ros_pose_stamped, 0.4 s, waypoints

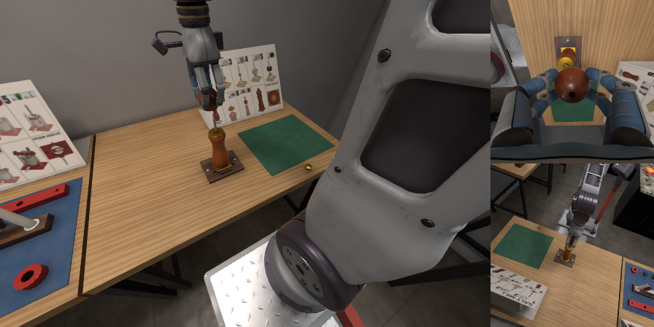R 711 41 269, 0 0 -100, 100 0 0, 39, tips 19 -28 146, 18 28 146, -18 27 146, -18 -27 146. Camera 299 153 483, 57 -31 -76, -48 -88 0
pose: {position: {x: 0.7114, y: 0.0406, z: 0.2690}, orientation: {x: -0.708, y: -0.706, z: 0.000, w: 0.002}}
gripper: {position: 0.0392}
thumb: {thumb_x: 0.0186, thumb_y: -0.0277, thumb_z: 0.1462}
index: {index_x: 0.0184, index_y: 0.0275, index_z: 0.1463}
middle: {middle_x: -0.0184, middle_y: 0.0273, middle_z: 0.1459}
ring: {ring_x: -0.0184, ring_y: -0.0273, ring_z: 0.1459}

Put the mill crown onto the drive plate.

pose: {position: {x: 0.6965, y: 0.0391, z: 0.2637}, orientation: {x: -0.708, y: -0.706, z: 0.001, w: 0.003}}
gripper: {position: 0.0246}
thumb: {thumb_x: 0.0184, thumb_y: -0.0201, thumb_z: 0.1442}
index: {index_x: 0.0184, index_y: 0.0156, index_z: 0.1431}
middle: {middle_x: -0.0184, middle_y: 0.0164, middle_z: 0.1430}
ring: {ring_x: -0.0184, ring_y: -0.0169, ring_z: 0.1429}
